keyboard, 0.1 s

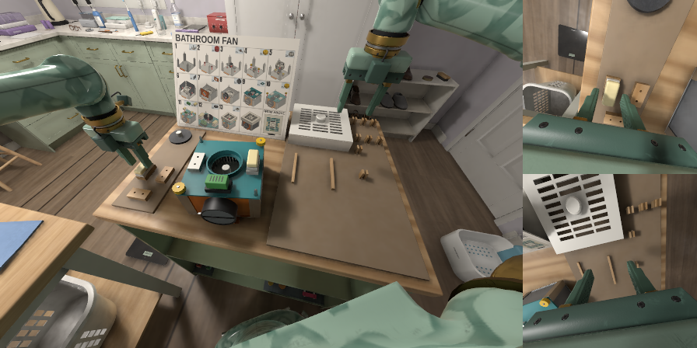R 237 231 410, 0 100 0, 98 0 -21, 60. L -339 348 335, -1 100 0, 98 0 -19, 39. Base. Head -17 50. Camera 1264, 0 77 64, 100 0 0

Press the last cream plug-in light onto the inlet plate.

-
